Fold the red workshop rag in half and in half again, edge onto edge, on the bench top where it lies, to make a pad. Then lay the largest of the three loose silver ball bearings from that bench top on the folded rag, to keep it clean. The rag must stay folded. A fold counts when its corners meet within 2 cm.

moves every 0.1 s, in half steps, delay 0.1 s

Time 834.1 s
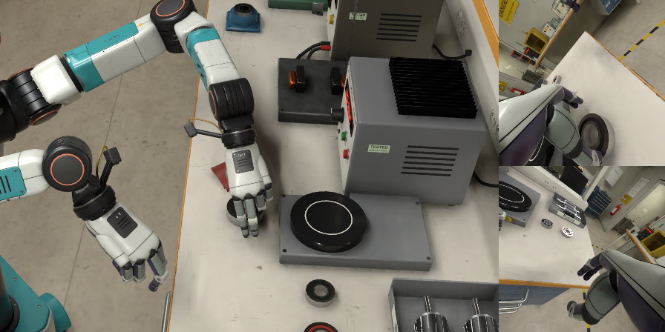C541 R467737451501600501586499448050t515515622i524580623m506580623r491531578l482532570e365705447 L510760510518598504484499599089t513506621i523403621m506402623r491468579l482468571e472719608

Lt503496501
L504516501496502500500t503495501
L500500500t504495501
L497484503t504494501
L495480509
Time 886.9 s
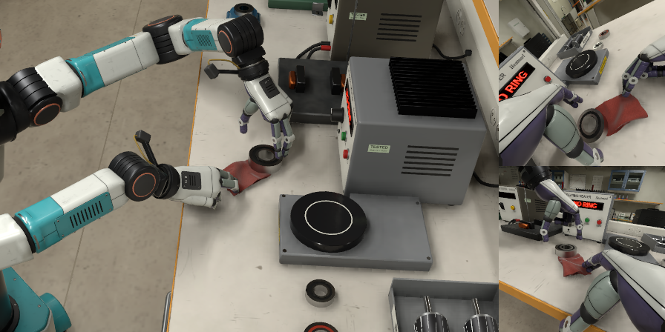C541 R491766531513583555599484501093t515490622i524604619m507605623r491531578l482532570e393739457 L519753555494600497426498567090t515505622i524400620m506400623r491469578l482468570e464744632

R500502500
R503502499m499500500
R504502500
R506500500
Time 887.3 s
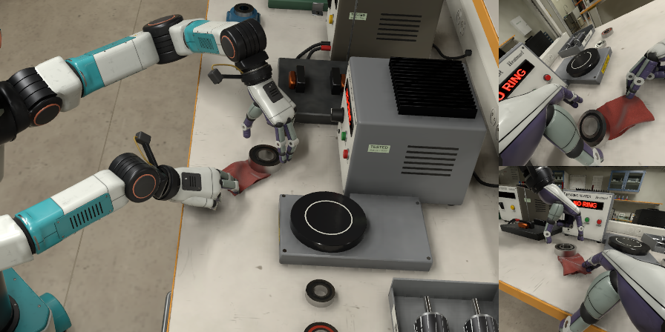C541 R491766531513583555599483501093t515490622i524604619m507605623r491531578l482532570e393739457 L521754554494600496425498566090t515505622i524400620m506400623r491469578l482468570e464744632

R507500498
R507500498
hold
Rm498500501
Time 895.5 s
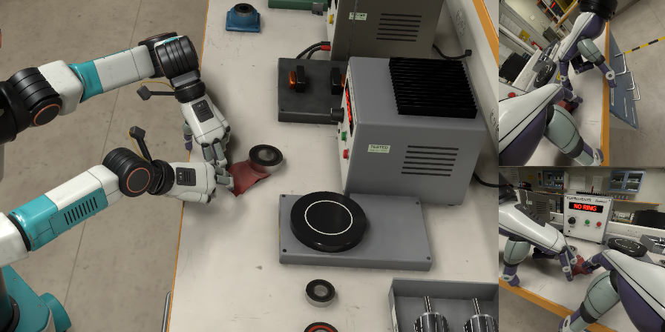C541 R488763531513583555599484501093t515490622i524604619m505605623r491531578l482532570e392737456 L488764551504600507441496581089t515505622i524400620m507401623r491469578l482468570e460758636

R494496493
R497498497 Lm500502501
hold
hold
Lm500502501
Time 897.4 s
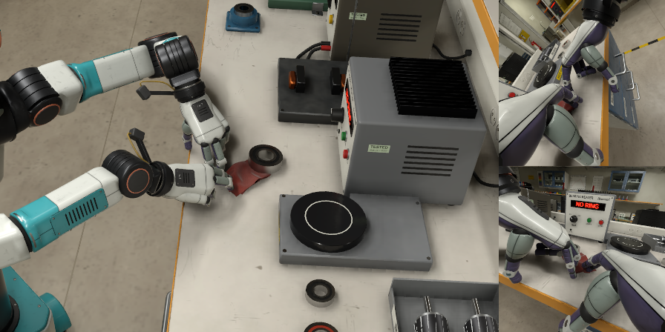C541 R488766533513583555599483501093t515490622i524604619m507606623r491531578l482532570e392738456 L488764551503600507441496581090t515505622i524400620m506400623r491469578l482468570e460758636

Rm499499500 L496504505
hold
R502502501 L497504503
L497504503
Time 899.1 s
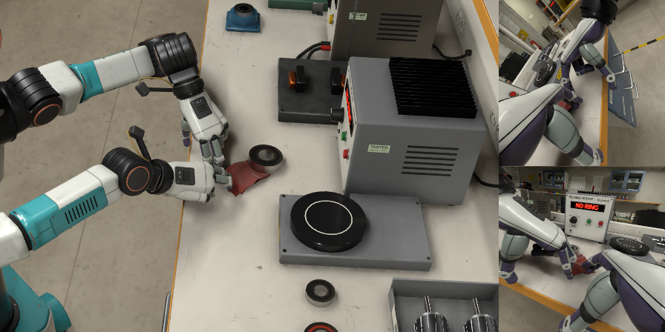C541 R488764533513583555599484501093t515490622i524604619m505603623r491531578l482532570e392737456 L487762552503600508441495581088t515505622i524400620m507404624r491469578l482468570e460758636

R484496496m501501500e489494489 L498490516
R484502496e488500487 L500496517m500497500
R486504497e493500491 L502496516
R490504498e496502494 L501498513m500499500
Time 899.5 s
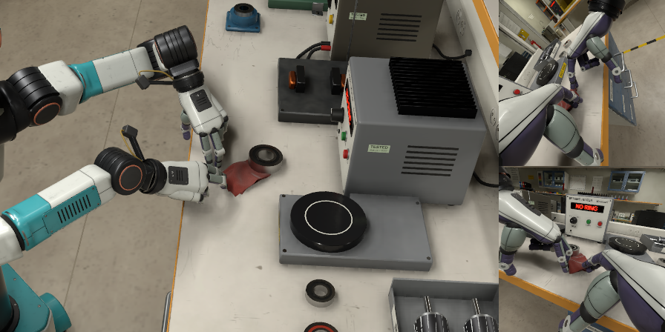C541 R485763532513583555599484501093t515490622i524604619m506604623r491531578l482532570e390736454 L487761556503600508441495581090t515505622i524400620m506400623r491469578l482468570e459760637

Re497502497
L499498502
hold
hold
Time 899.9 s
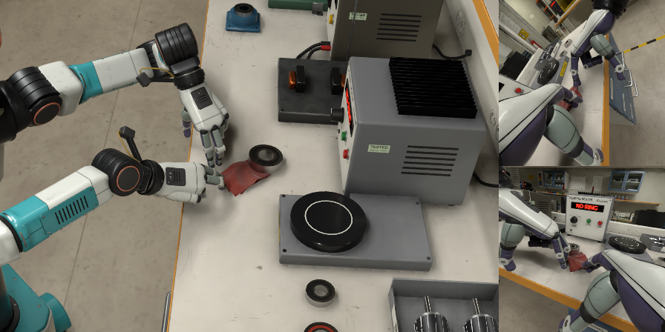C541 R484764532513583555599484501093t515490622i524604619m506604623r491531578l482532570e389736453 L487760557503600508441495581090t515505622i524400620m506400623r491469578l482468570e459761637

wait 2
R494500510
R488504521
R488506525
R492506525
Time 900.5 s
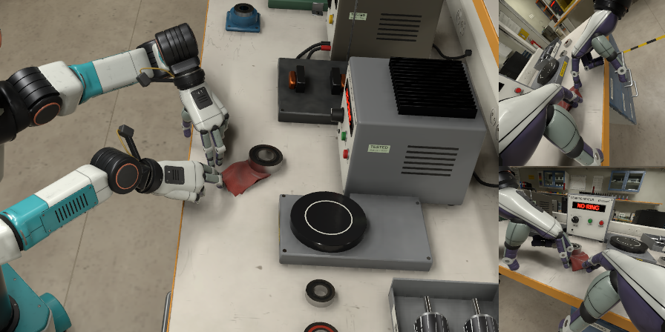C541 R483764534513583555599484501093t515490622i524604619m506604623r491531578l482532570e389736454 L487760557503600508441495581090t515505622i524400620m506400623r491469578l482468570e459761637

R497504520
R501502513
R504500506
R507500505
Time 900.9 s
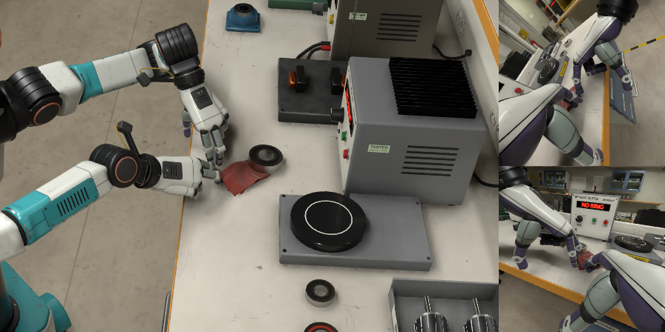C541 R482766538513583555599484501093t515490622i524604619m506604623r491531578l482532570e391735455 L487760557503600508441495581090t515505622i524400620m506400623r491469578l482468570e459761637

R507496505
R504494506
R505488504
R505484504
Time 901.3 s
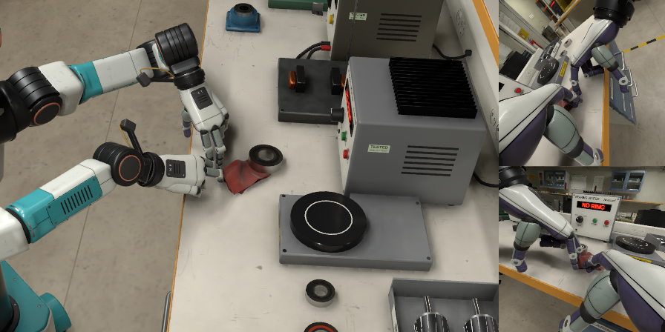C541 R483765539513583555599484501093t515490622i524604619m506604623r491531578l482532570e392735457 L487760557503600508441495581090t515505622i524400620m506400623r491469578l482468570e459761637

R506486502
R504488500
R505492498
R503496497
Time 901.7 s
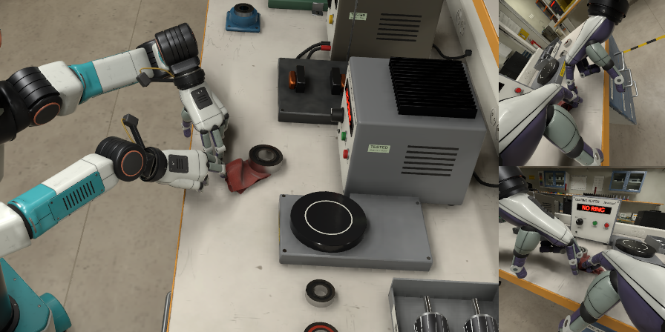C541 R485762540513583555599484501093t515490622i524604619m506604623r491531578l482532570e393734458 L487760557503600508441495581090t515505622i524400620m506400623r491469578l482468570e459761637

hold
R500498500
hold
hold
R501500496 L504500501
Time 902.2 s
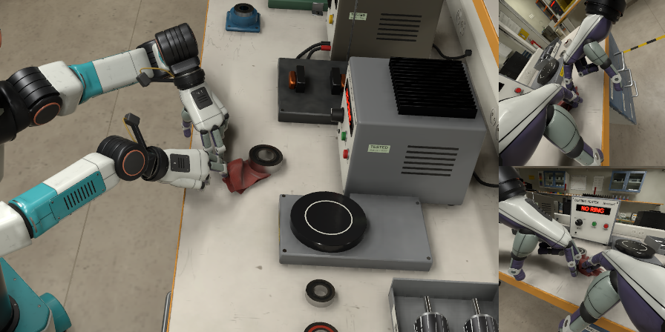C541 R485762539513583555599484501093t515490622i524604619m506604623r491531578l482532570e393734458 L487760557503600508441495581090t515505622i524400620m506400623r491469578l482468570e459761637

R505500491 L509500504
R509500488 L516500504
R511500487 L517502500
R511500487 L519502496
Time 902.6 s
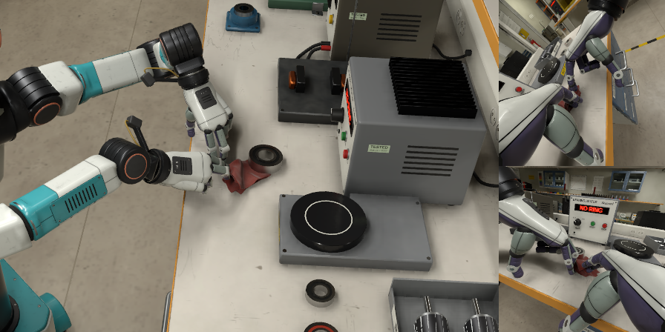C541 R487762537513583555599484501093t515490622i524604619m506604623r491531578l482532570e393735458 L489761558502600508441495581090t515505622i524400620m506400623r491469578l482468570e459761637

R509502488 L519502495
R506502490 L516504493
R505502493 L512508492
R503500497 L507510494
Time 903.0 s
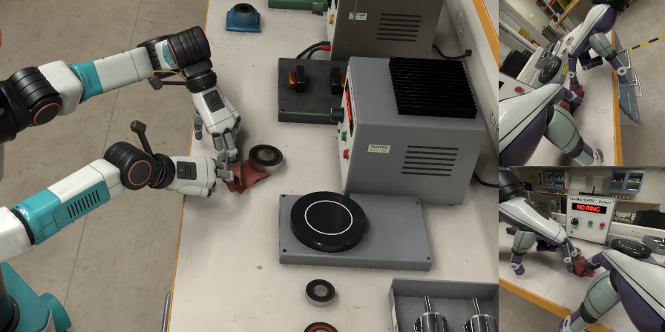C541 R489763535513583555599484501093t515490622i524604619m506604623r491531578l482532570e393736458 L493762556502600508441495581090t515505622i524400620m506400623r491469578l482468570e459759637

L503510497
L501508498
L500506500
L497504503
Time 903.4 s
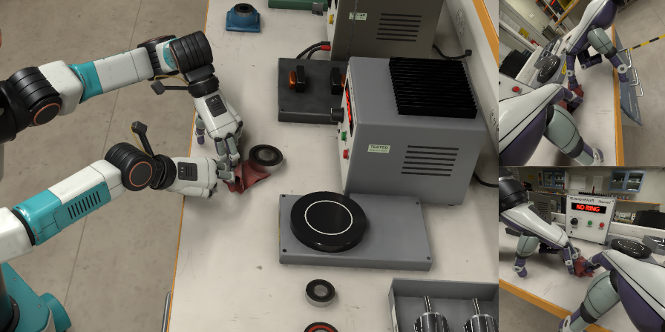C541 R489763535513583555599484501093t515490622i524604619m506604623r491531578l482532570e393736458 L494764555503600508441495581090t515505622i524400620m506400623r491469578l482468570e459760637

L496504505
L496504505
L494502504
L494502504m501503501
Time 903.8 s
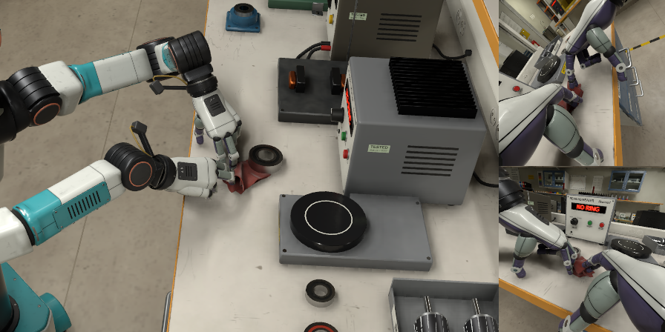C541 R489763535513583555599484501093t515490622i524604619m506604623r491531578l482532570e393736458 L494764556503600507441496581091t515505622i524400620m506397622r491469578l482468570e459761637

Lm501504501
hold
Lm501505501
hold
Lm501506501
R498500499
R497504497
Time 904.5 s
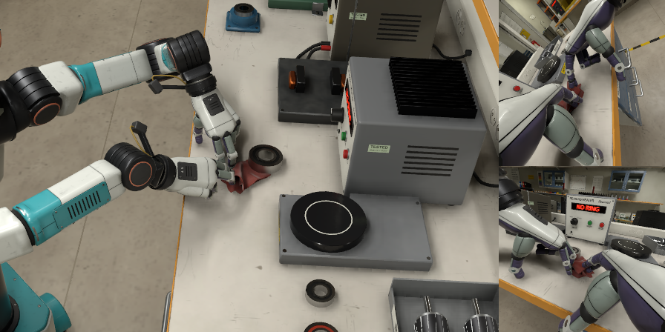C541 R489763535513583555599484501093t515490622i524604619m506604623r491531578l482532570e393736458 L493764556503600507441496581091t515505622i524400620m507398623r491469578l482468570e459762637

R496508494
R494510493 Lm500505500
R495510496
R496510499
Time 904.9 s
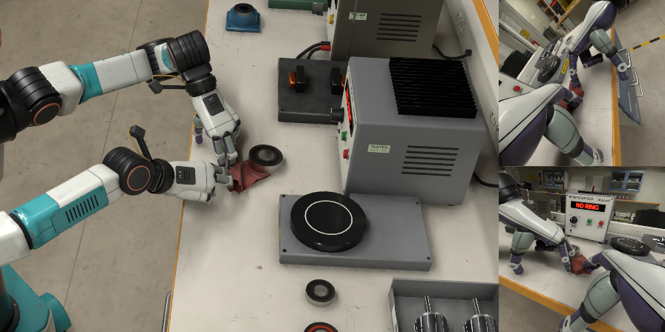C541 R488765533513583555599484501093t515490622i524604619m506604623r491531578l482532570e392737457 L493764556503600507441496581090t515505622i524400620m507400623r491469578l482468570e459762637

R498510499
R501506498
Lm500503501
R503502497
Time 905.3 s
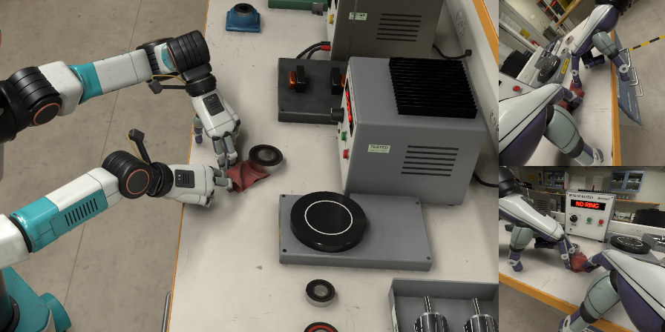C541 R488766533513583555599483501093t515490622i524604619m507605623r491531578l482532570e392738456 L493764556503600507441496581089t515505622i524400620m506401622r491469578l482468570e459762637

R506502496m499500500
R507502494 Lm500503501
R506500496
R506500496
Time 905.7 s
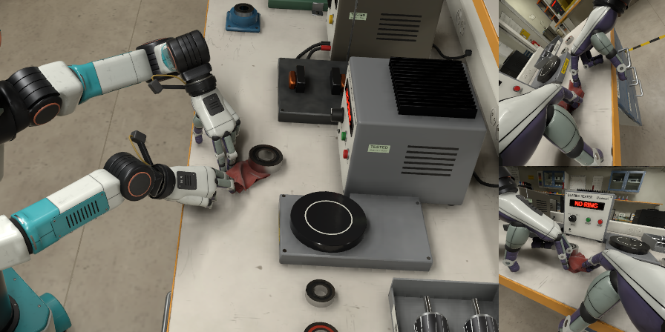C541 R489766532513583555599483501093t515490622i524604619m507605623r491531578l482532570e392739456 L493764556503600507441496581090t515505622i524400620m506401623r491469578l482468570e459762637

R506500496m499500500 Lm500502501
hold
R501502498 L499504502m500502500
hold
Rm498499500 L499504502
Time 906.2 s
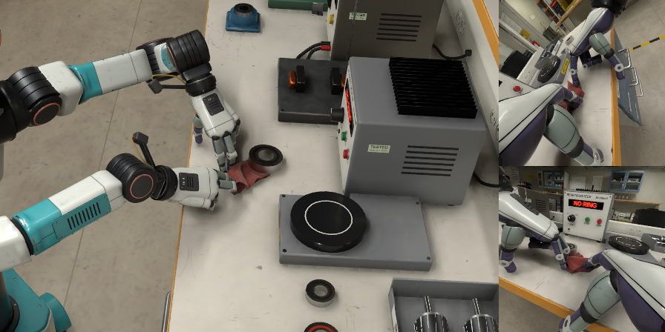C541 R490766531513583555599483501093t515490622i524604619m507606623r491531578l482532570e393739457 L493764556503600507441496581090t515505622i524400620m506401623r491469578l482468570e458762637

R500500500 Lm500502500
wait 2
R500496500 Lm500501501
R500492500m498498500
R499490502 L499500502
R499488502m500499500 L499498502
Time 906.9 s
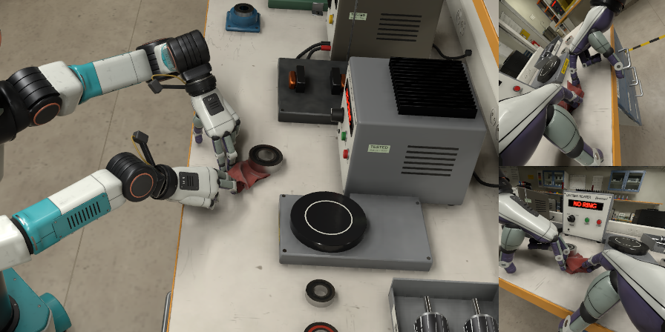C541 R490765531513583555599484501093t515490622i524604619m505605623r491531578l482532570e392739457 L493764556503600507441496581090t515505622i524400620m506400623r491469578l482468570e458762637

R497490503m501501500 L497496503
R495492507 L494494504m500501500
R495494509m501501500 L493496506
R493496508 L493498506m500499499
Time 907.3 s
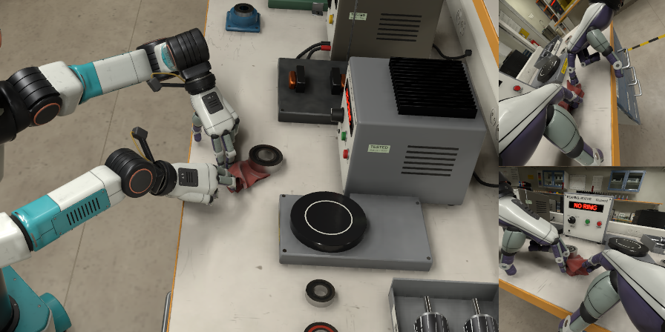C541 R489764532513583555599484501093t515490622i524604619m506605623r491531578l482532570e392738457 L492763557503600508441495581089t515505622i524400620m506401624r491469578l482468570e459762637

R493500506 L495502502
R494500504 L497504501
hold
R499498504
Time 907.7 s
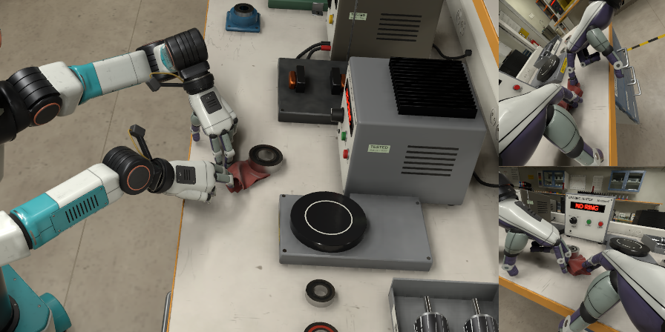C541 R488764533513583555599484501093t515490622i524604619m506605623r491531578l482532570e392737457 L492764558503600508441495581090t515505622i524400620m506400623r491469578l482468570e458763637

L498500499
hold
hold
hold
R496500500e495494496
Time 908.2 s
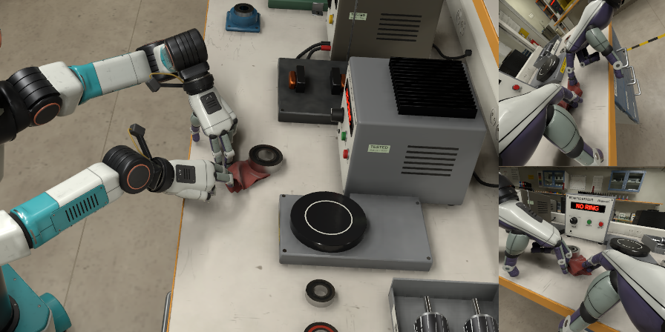C541 R488764533513583555599484501093t515490622i524604619m506605623r491531578l482532570e392737457 L492764558503600508441495581090t515505622i524400620m506400623r491469578l482468570e458763637

R493502502e495494496
R491502501e494498493
R489504500e496502494
R489506496e493502491
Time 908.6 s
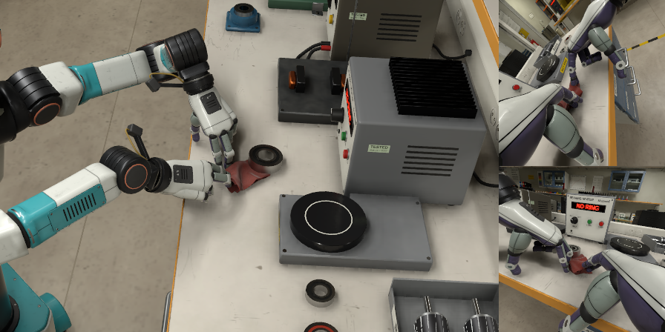C541 R487764534513583555599484501093t515490622i524604619m506605623r491531578l482532570e392736456 L492764558503600508441495581090t515505622i524400620m506400623r491469578l482468570e458763637

R491504496e491502490
R491504495e496502494
R491502495e494500493
R491500495
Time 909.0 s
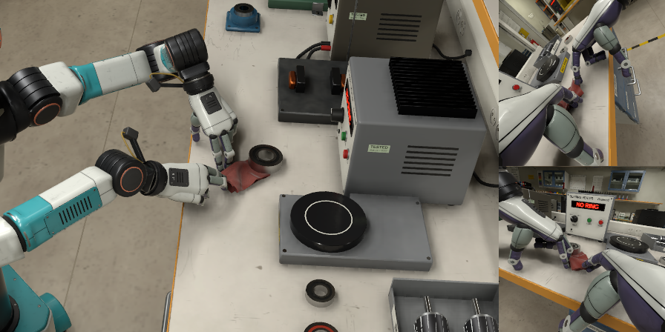C541 R485765533513583555599484501093t515490622i524604619m506605623r491531578l482532570e390736454 L492764558503600508441495581090t515505622i524400620m506400623r491469578l482468570e458763637

R491498495
R492498493
R493494491
R494496493
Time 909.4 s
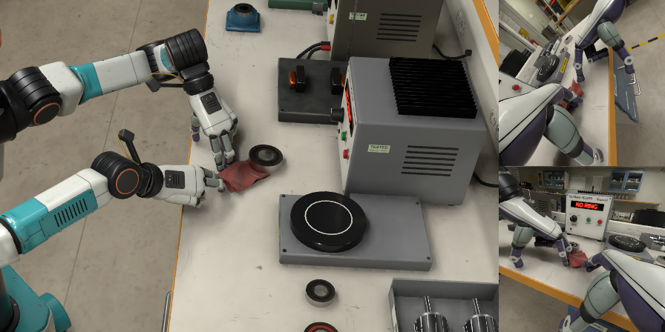C541 R483765531513583555599484501093t515490622i524604619m506605623r491531578l482532570e389736453 L492764558503600508441495581090t515505622i524400620m506400623r491469578l482468570e458763637

hold
hold
hold
L500484504499498502500
L503470510497494501500
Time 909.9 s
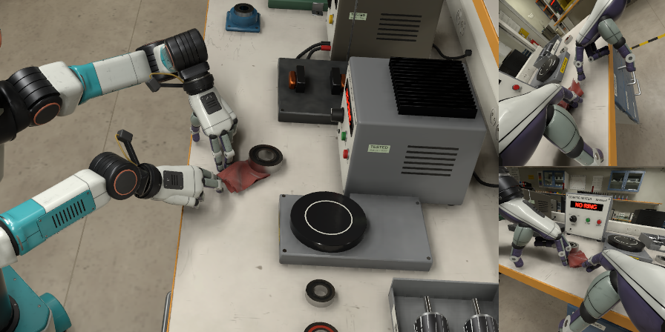C541 R483765530513583555599484501093t515490622i524604619m506605623r491531578l482532570e388736452 L492764558503600508441495581090t515505622i524400620m506400623r491469578l482468570e458763637

R499498502 L518456509495490502500
L538450506494488504500
L556456500494488504500
L566470496494488504500
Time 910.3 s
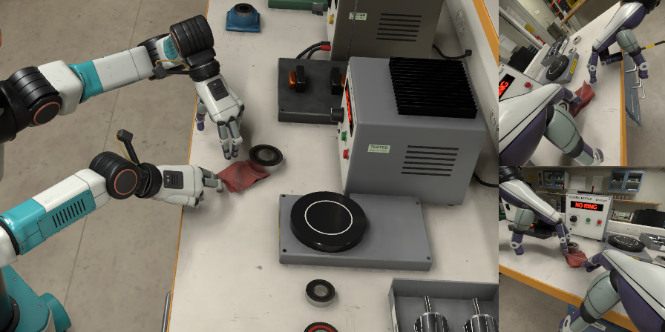C541 R483765531513583555599484501093t515490622i524604619m506605623r491531578l482532570e388736452 L496755559500600505436496577090t515505622i524400620m506400623r491469578l482468570e460757636

L572482491492486503500
L573492488492486503500
L568504485492488503500
L558512484495490502500
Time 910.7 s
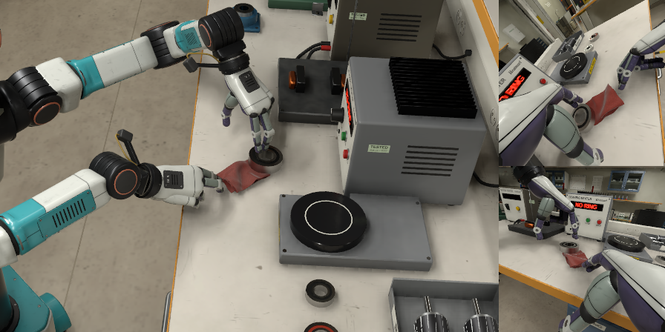C541 R483765531513583555599484501093t515490622i524604619m506605623r491531578l482532570e388736452 L511751557496600500429497571090t515505622i524400620m506400623r491469578l482468570e463748634

L539514487496492500500
L521514491498494499500
L508510495498496499500
hold
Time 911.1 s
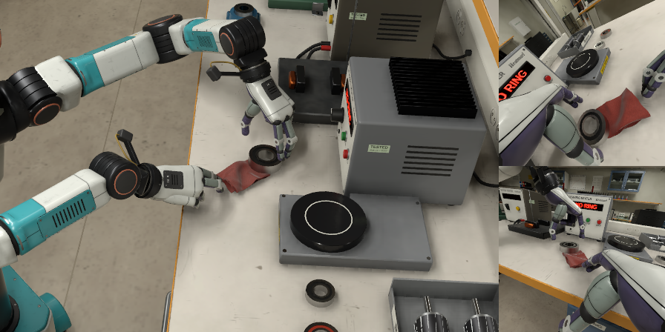C541 R483765531513583555599484501093t515490622i524604619m506605623r491531578l482532570e388736452 L520754554494600497425498566090t515505622i524400620m506400623r491469578l482468570e464743632

hold
hold
R503496497 L500510500
R507492492 L500522500
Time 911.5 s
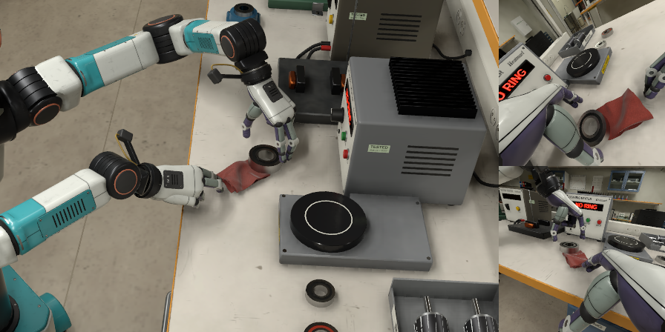C541 R483765531513583555599484501093t515490622i524604619m506605623r491531578l482532570e388736452 L521754554494600496425498566090t515505622i524400620m506400623r491469578l482468570e464744632

R513488490 L498528499
R514486491 L497526501
R514486491 L499522502
R514490492 L500516500
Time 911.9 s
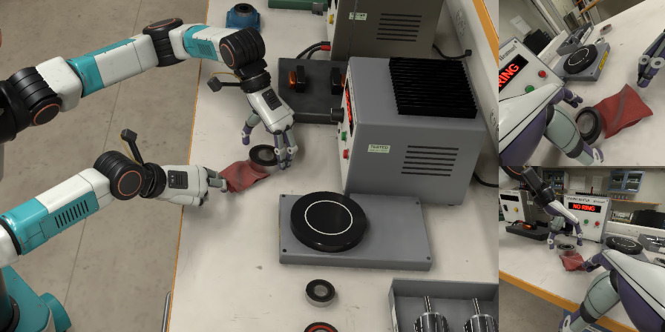C541 R485763529513583555599484501093t515490622i524604619m506605623r491531578l482532570e389736453 L521760554494600496425498566090t515505622i524400620m506400623r491469578l482468570e463747633

R511494494 L498508499
R508496497
L499500502
hold
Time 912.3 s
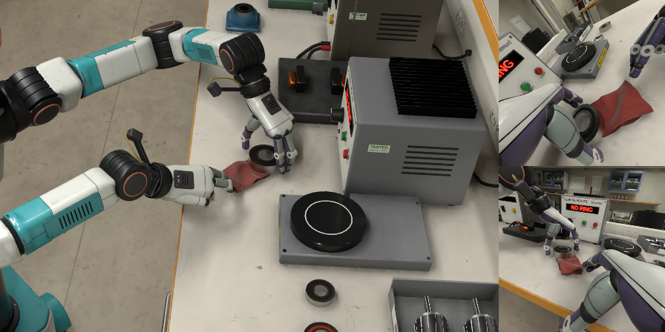C541 R488761527513583555599484501093t515490622i524604619m506605623r491531578l482532570e390736454 L521762554494600496425498566090t515505622i524400620m506400623r491469578l482468570e463748634

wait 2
Lt500497500i500503501m500504500
Lt500496500i500505501m500506500
Lt500496500m500506500
Lt500495500i500503501m500506500
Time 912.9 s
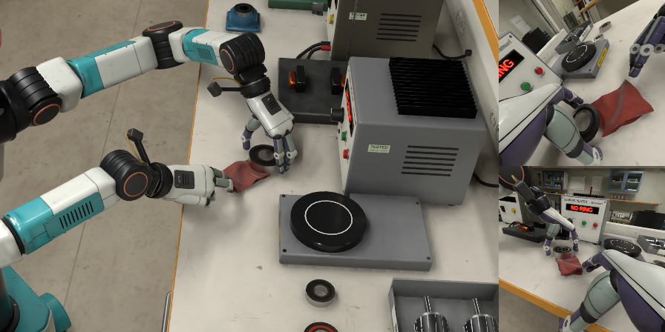C541 R488761527513583555599484501093t515490622i524604619m506605623r491531578l482532570e390736454 L521762554494600496425498566083t515502622i524404621m506405623r491469578l482468570e463748634

Lt500495500i500502501m500506500
Li500505501m500505500
Lt499496500i500503501m500505500
Lt499496500i500504501m500505500
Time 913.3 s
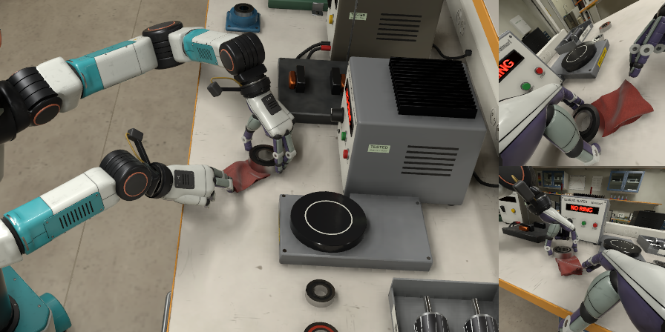C541 R488761527513583555599484501093t515490622i524604619m506605623r491531578l482532570e390736454 L521762554494600496425498566072t516497622i524409622m506411623r491469578l482468570e463748634

Lt500496500i500506500m500505500
Lt500497500m500505500
Lt500497500i500505500m501500500
Lt500497500i500499500m500499500
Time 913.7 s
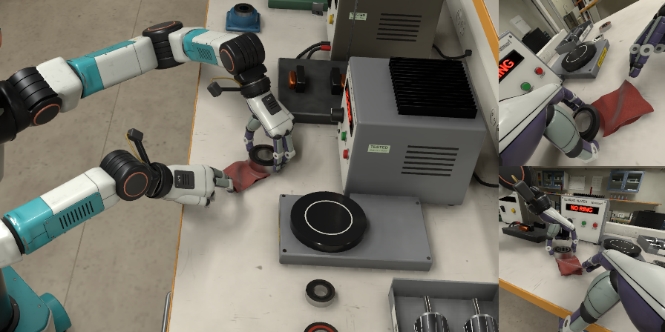C541 R488761527513583555599484501093t515490622i524604619m506605623r491531578l482532570e390736454 L521762554494600496425498566063t515493622i524414623m506416623r491469578l482468570e463748634

Lt500496500
Lt500499500i500503500m500501500
Lt501483498i499513500m500510499r500500497l501500499
Lt502467493i498521499m500518497r501501496l502501496
Lt504455486i498526497m499523494r501501496
Li498524497r500501496l502501496
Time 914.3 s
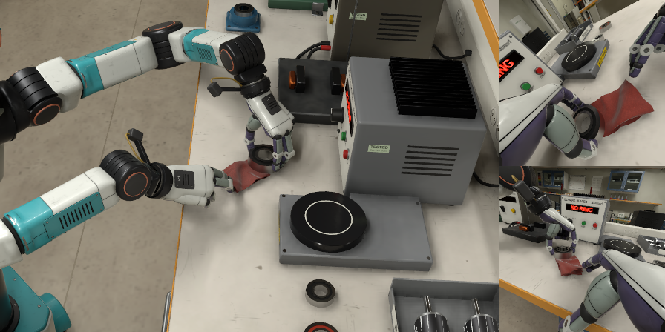C541 R488761527513583555599484501093t515490622i524604619m506605623r491531578l482532570e390736454 L521762554494600496425498566057t515489622i524417623m507418623r492469576l483469567e463748634

Lt505455484i498526496m499523493r500501496l501501496
Lr500501496l501501496
Lr500501496l501500496
Lr500501496l501500497
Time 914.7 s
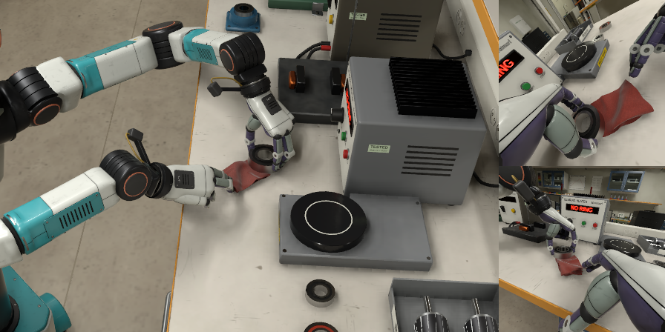C541 R488761527513583555599484501093t515490622i524604619m506605623r491531578l482532570e390736454 L521762554494600496425498566056t515488623i524417623m506418623r492471572l484470562e463748634

Lr500501496l500500497
L498496499r500501496
L498488499t504456484r500501496l500499498
L497478497
L492468493501500496500
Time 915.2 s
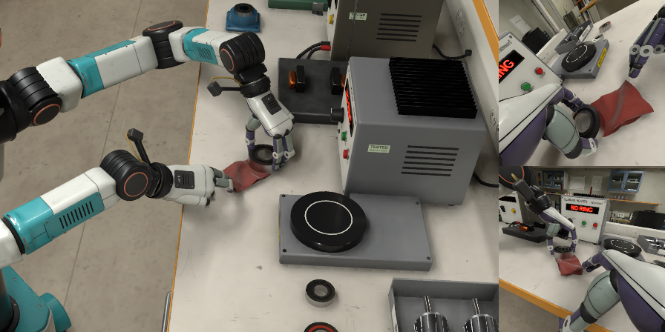C541 R488761527513583555599484501093t515490622i524604619m506605623r491531578l482532570e390736454 L521762554494600496425498566056t515488623i524417623m506418623r492472567l483470558e463748633

L484468485r500499498
L477472476501500496500
L470478467502500494500
L462486460504500495500r500499498
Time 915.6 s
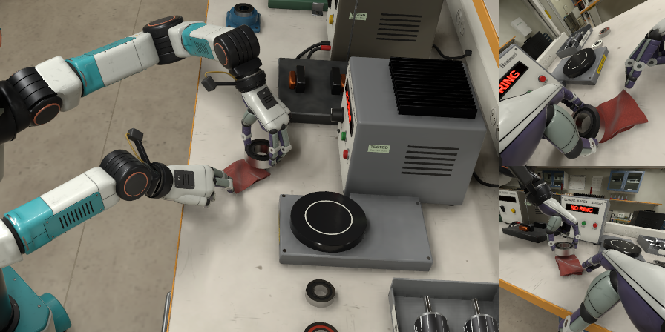C541 R488761527513583555599484501093t515490622i524604619m506605623r491531578l482532570e390736454 L518756551496600497425499566056t515488623i524417623m506418623r492472565l483469557e464744632

L458494458503500497500
L460502459501500496500
L468504466
L478504479
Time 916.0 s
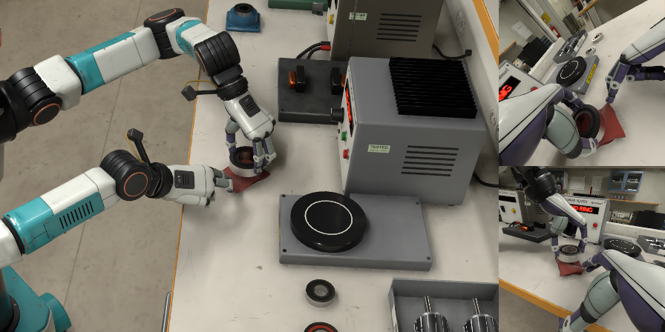C541 R488761527513583555599484501093t515490622i524604619m506605623r491531578l482532570e390736454 L510755542500600500425500566056t515488623i524417623m506418623r492471565l483469557e465738630

L487502489500500500500
hold
hold
hold
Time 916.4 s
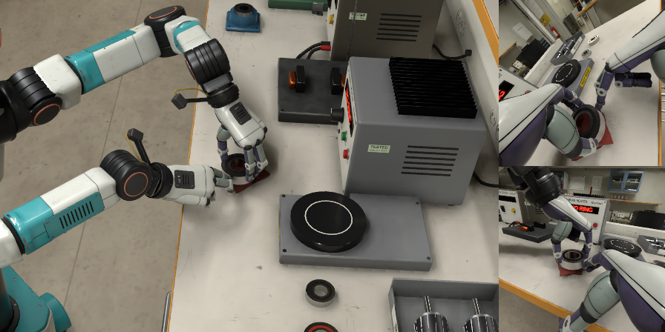C541 R488761527513583555599484501093t515490622i524604619m506605623r491531578l482532570e390736454 L507756539500600500425500566056t515488623i524417623m506418623r492471565l483469557e465736629

L499502502
L499510504
L500514504
L500512504t503455484m500523494r499500498
